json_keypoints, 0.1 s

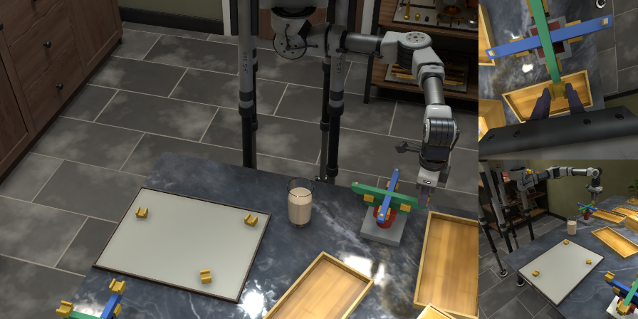R 728 337 165, 0 0 -100, -94 35 0, 30. Base. Camera 1881 -45 1358, -73 -6 -68, -5 100 -4
{"arm": {"points": [728.9, 337.3, 284.8, 751.5, 328.4, 164.7, 705.2, 345.9, 164.9]}, "base": [0.0, 0.0, 0.000]}

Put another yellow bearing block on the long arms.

{"arm": {"points": [729.1, 337.6, 284.2, 757.8, 326.3, 164.1, 699.3, 348.5, 164.3]}, "base": [-0.1, 0.1, 0.000]}
